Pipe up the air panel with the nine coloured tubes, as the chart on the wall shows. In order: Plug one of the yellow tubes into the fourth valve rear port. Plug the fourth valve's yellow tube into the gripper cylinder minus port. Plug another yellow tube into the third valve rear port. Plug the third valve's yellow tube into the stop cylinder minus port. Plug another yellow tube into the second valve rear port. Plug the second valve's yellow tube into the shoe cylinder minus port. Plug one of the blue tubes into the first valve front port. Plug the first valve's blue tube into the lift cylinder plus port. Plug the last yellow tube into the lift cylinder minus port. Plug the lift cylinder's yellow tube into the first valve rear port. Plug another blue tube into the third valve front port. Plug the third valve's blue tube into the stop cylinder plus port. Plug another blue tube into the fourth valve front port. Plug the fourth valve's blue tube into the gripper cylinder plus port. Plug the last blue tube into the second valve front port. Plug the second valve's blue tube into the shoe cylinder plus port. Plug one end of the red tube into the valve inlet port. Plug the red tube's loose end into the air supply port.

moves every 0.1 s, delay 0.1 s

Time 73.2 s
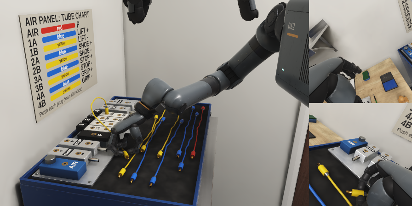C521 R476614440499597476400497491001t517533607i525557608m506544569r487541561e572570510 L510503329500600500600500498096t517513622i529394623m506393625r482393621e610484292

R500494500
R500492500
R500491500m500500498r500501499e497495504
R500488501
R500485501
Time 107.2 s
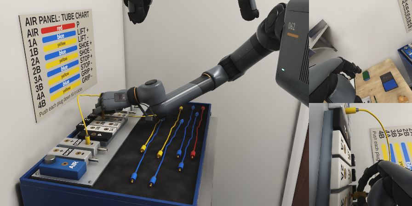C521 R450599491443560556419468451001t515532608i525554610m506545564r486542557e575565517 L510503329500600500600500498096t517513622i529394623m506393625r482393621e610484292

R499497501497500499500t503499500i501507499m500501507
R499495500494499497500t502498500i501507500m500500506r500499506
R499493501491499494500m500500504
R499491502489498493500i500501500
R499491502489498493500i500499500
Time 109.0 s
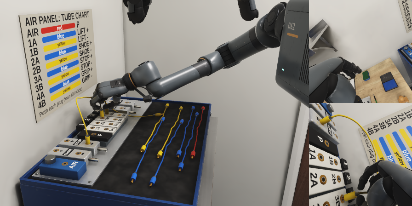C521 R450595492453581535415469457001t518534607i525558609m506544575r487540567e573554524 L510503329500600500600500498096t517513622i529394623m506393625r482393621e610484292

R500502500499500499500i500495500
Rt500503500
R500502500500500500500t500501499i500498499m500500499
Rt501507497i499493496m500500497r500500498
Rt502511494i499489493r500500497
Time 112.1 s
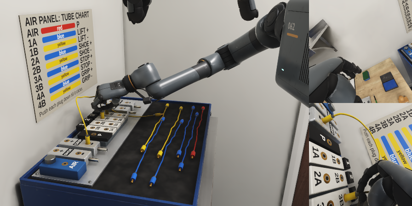C521 R450597492453581535415469457000t515539607i524552608m506545563r486543556e573555524 L510503329500600500600500498096t517513622i529394623m506393625r482393621e610484292

R501500500t502498500i500503499m500498507r500497506
R504498497t502492501i501509500m500499507r500499507
R507495493500499499500t502491501i501510500m500499509r500498507
R508492491498495498500t502491501i501509501m500501507r500499505e501486509
R508489491497491497500t500496500i500503501m500500504
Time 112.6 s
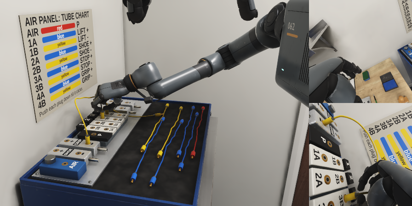C521 R451595491453581535415470457002t517533608i525559608m506544571r487541563e574554524 L509503329500600500600500498096t517513622i529394623m506393625r482393621e610484292

R509483490495486494500t500499500r500500502
R511481489494482492500t500501500i500499500
R510483492494483492500
R509488495495485493500t500501500
R508490496496486493500
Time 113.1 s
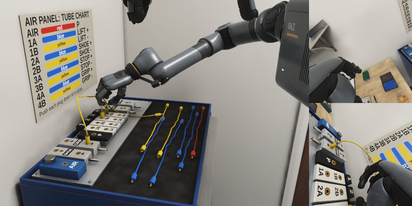C521 R456587486456588515425473439007t517530608i525562609m506544575r487540567e573534532 L510503329500600500600500498096t517513622i529394623m506393625r482393621e610484292

R506493499497487492500
R504497503498489493500
R503499506499491494500
R504500506499491493500
R504500505499490493500
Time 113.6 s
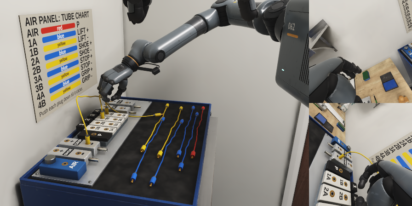C521 R459584486465594502437478425006t517530608i525562609m506544575r487540567e567513532 L510503329500600500600500498096t517513622i529394623m506393625r482393621e610484292

R504501506499488492500
R505502510499483488500
R506501512498478486500
R507501512498476485500
R507502513498476484500
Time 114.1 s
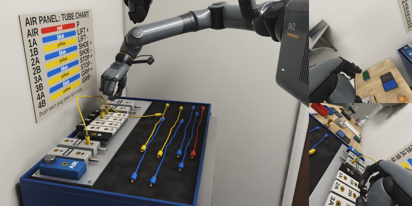C521 R463584490484598492458485411006t517530608i525562609m506544575r487540567e561518529 L510503329500600500600500498096t517513622i529394623m506393625r482393621e610484292

R507502513498475484500
R508503513499475484500
R513503512501475486500
R519503511503474488500e468502466
R525503510504473490500e480499476
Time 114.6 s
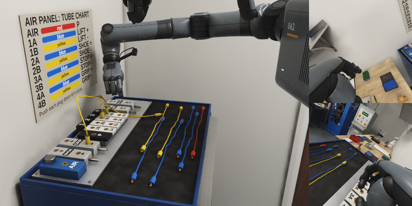C521 R468585496514598487495487401006t517530608i525562609m506544575r487540567e542526514 L510503329500600500600500498096t517513622i529394623m506393625r482393621e610484292

R529502510505472492500e491499489
R533502510506472493500
R535503510506472494500
R536503510506472495500
R534503509505472495500e512490514
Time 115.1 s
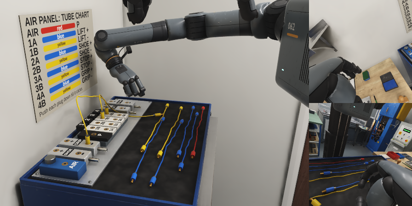C521 R486586502531595508548491413006t517530608i525562609m506544575r487540567e540525511 L510503329500600500600500498096t517513622i529394623m506393625r482393621e610484292

R531504508505472495500e507481509
R524505506504473496500e501479503
R514506502503476498500e498483499
R506506501502481499500e494487495
R502505500501486500500e495491495
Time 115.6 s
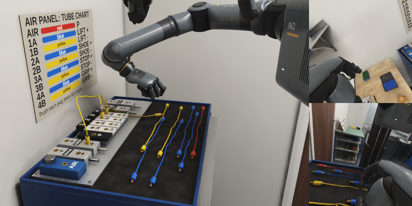C521 R500588506528591530584492446006t517530608i525562609m506544575r487540567e542517515 L510503329500600500600500498096t517513622i529394623m506393625r482393621e610484292

R500503500500490500500e497494496
hold
hold
hold
R500500501501504501500
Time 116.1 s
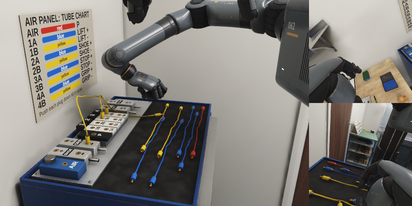C521 R500590506523591534591492460006t517530608i525562609m506544575r487540567e541514513 L510503329500600500600500498096t517513622i529394623m506393625r482393621e610484292

R499500503501509501500
R499500505501514502500
R499501505502518503500
R498500506502521503500
R498500508502524503500
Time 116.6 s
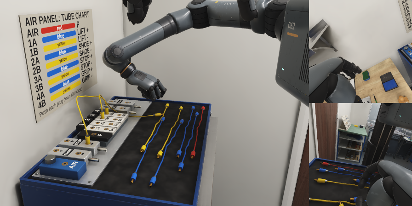C521 R499590507527591531581496442006t517530608i525562609m506544575r487540567e542514515 L510503329500600500600500498096t517513622i529394623m506393625r482393621e610484292

R498500508503526502500
R498500508504526502500e509497507
R498500508504526503500e509494509
R498500508504525503500e510495510
R498504507503523502500e511497508
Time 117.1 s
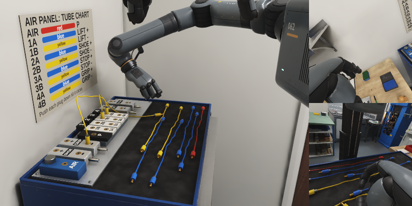C521 R498590511535591522545504411006t517530608i525562609m506544575r487540567e547513519 L510503329500600500600500498096t517513622i529394623m506393625r482393621e610484292

R499510506503522501500
R500521504503518501500
R500529502502513501500
R500529500501509500500
R499523500501506500500
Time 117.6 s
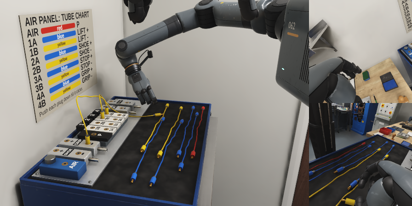C521 R498598514540591513509510401006t517530608i525562609m506544575r487540567e550516522 L510503329500600500600500498096t517513622i529394623m506393625r482393621e610484292

R500513500500503501500
R500504500500501501500
hold
hold
R506506501500501501500
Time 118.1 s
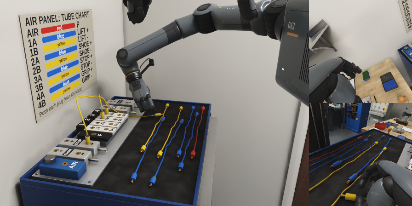C521 R498605514540591511503511401006t517530608i525562609m506544575r487540567e549519521 L510503329500600500600500498096t517513622i529394623m506393625r482393621e610484292

R510512501
R509513501499501501500
R505510500e500500500
R502509500
R500507500
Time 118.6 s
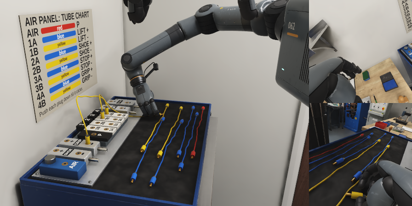C521 R501610514539592510502510401006t517530608i525562609m506544575r487540567e551520523 L510503329500600500600500498096t517513622i529394623m506393625r482393621e610484292

R500505500
hold
R500500500
hold
hold
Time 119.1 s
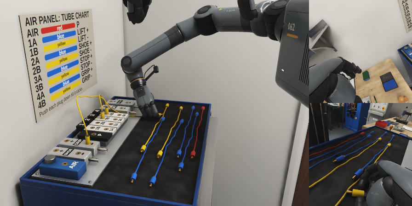C521 R501612514539592510502510401006t517530608i525562609m506544575r487540567e551521522 L510503329500600500600500498096t517513622i529394623m506393625r482393621e609484292

hold
Rt500504500i500496500
Ri500495500
Ri500495500
Rt500503500i500495500
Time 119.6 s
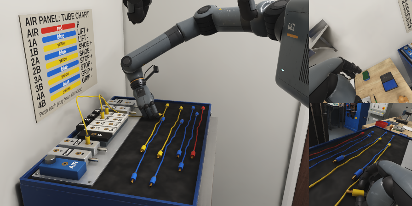C521 R501612514539592510502510401003t517533608i525559609m506544575r487540567e551521522 L510503329500600500600500498096t517513622i529394623m506393625r482393621e609484292

Rt500501499i500498499r500500499
Rt501503498i500496497m500500497r500500497
Rt501504498i500496497
Rm500500497r500500497
Rt500503499i500497499m500500497r500500497
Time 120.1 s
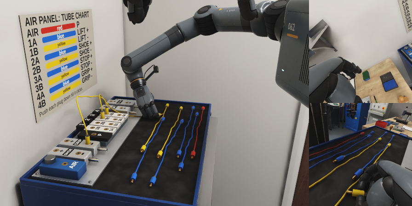C521 R501612514539592510502510401000t517533607i525557608m506544573r487540565e551521522 L510503329500600500600500498096t517513622i529394623m506393625r482393621e609484292

Rm500500497r500500497
Rm500500497
Rm500500497r500501498
R500499500
R500496500
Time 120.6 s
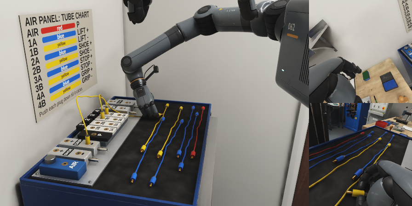C521 R501612514539592510502510401000t517534607i525557609m506544569r487541561e551521522 L510503329500600500600500498096t517513622i529394623m506393625r482393621e609484292

R500493500
R500492500t501502499
R500490500m500500501
R500486501r500500501
R500484501i500498499
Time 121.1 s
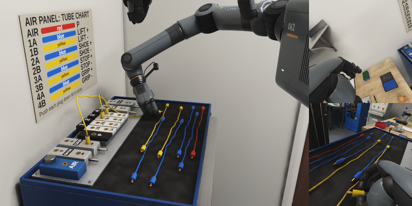C521 R501608514539592510502510401000t517533607i525557609m506544567r487541560e552519523 L510503329500600500600500498096t517513622i529394623m506393625r482393621e609484292

R500486500
R500489500
hold
hold
R500500500
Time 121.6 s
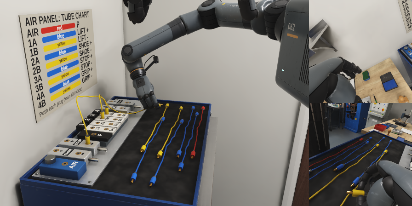C521 R501602514539592510502510401001t517533607i525557609m506544568r487541561e554515525 L510503329500600500600500498096t517513622i529394623m506393625r482393621e609484292

hold
hold
Re505506504
Re509514505
R500500500e509516505
Re508517504
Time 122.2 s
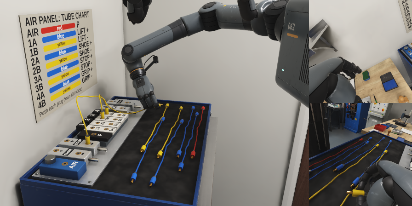C521 R501602514539592510502510401001t517533607i525557609m506544568r487541561e555519526 L510503329500600500600500498096t517513622i529394623m506393625r482393621e610484292

Re510519504
Re510518503
R500500500e510518502
R500499501500501501500e509519502
Re508521500
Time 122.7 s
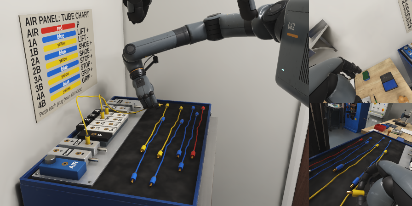C521 R501602514539591510502510401001t517533607i525557609m506544568r487541561e560528528 L510503329500600500600500498096t517513622i529394623m506393625r482393621e610484292

R500500500e506521498
Re505523496
R499500500e505523495
R499499501e504523493
Re504523492
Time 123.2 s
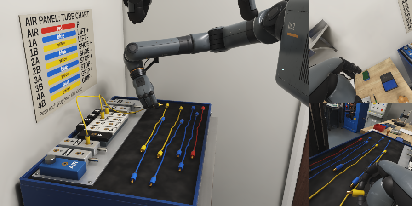C521 R501602514539592510501510401001t517533607i525557609m506544568r487541561e564540526 L510503329500600500600500498096t517513622i529394623m506393625r482393621e610484292

hold
R501500500
hold
hold
hold
R497489502499504504500i500497499
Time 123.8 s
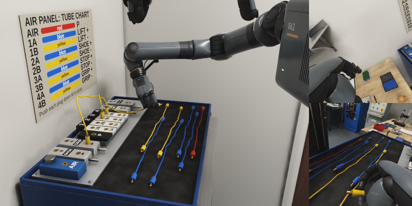C521 R501602514539591510502510401001t517533607i525557609m506544568r487541561e565546524 L510503329500600500600500498096t517513622i529394623m506393625r482393621e610484292

R495476504498507507500t501504499r500500499
R493465506497511511500m500500499
R491462507497514514500i500496498r500500498
R488469509497516517500m500501498
R487481509498518520500t501505498i500495497m500501498r500501498e532497511
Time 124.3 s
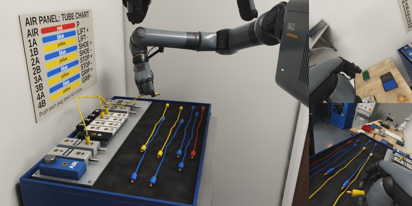C521 R497589516524597502485506401000t517534608i525557609m506544568r487541560e573541530 L510503329500600500600500498096t517513622i529394623m506393625r482393621e610484292

R486488509500519521500i500495497m500500498r500501498
R486491509500519521500m500500498
R486492509501519521500m500500498
R485493509502519521500t501506497i500494497r500500499
R485493508504519521500t501507497
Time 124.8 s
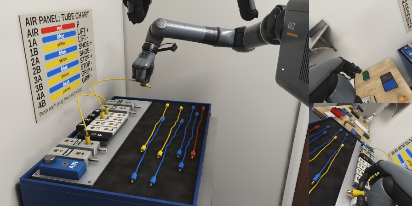C521 R488581521486599501452494412000t517534608i525556609m506544565r487542558e591541535 L510503329500600500600500498096t517513622i529394623m506393625r482393621e610484292

R485493507506519520500t501508497i499493496
R484493507508519520500
R483494507509519520500
R484495506509518519500
R485499505508517517500
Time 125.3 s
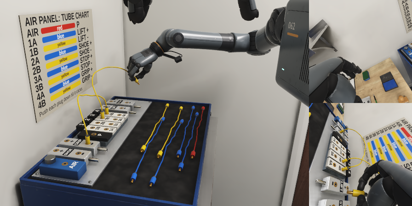C521 R478577526454586524429481432000t516535607i525556609m506545564r486542557e605544533 L510503329500600500600500498096t517513622i529394623m506393625r482393621e610484292

R487511505508514514500
R489524505507511511500
R492533505506509509500
R494534504506508507500
R496531503505507505500
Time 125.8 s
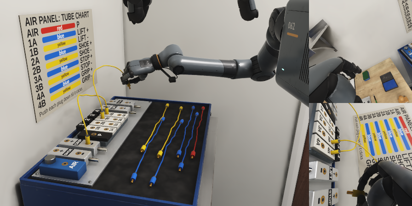C521 R471584530443568546421470447000t516535607i525556609m506545564r486542557e606568519 L510503329500600500600500498096t517513622i529394623m506393625r482393621e610484292

R496525503504506504500
R497515501t502506497
Rt502504499i500495498
R500501500501500500500t502503499i500496498
R501500500m500500501r500500501
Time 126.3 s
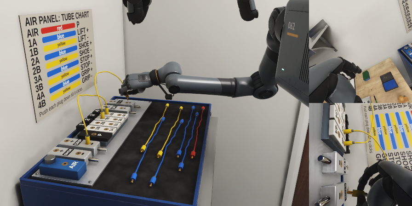C521 R469595531444562554418469451000t516535607i525556609m506545564r486542557e604579506 L510503329500600500600500498096t517513622i529394623m506393625r482393621e610484292

hold
hold
hold
R500504501t501504498i500495497
R500508502500499501500
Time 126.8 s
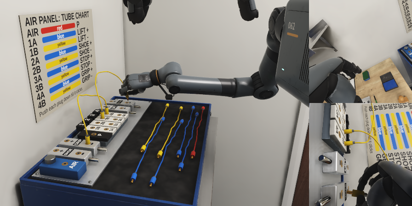C521 R470595531444562555418469451000t517534608i525556609m506545565r487542558e604579506 L510503329500600500600500498096t517513622i529394623m506393625r482393621e610484292

R499506502m500500499
R498503502t501505498r500500499
R498501501
R498501501
R498501502
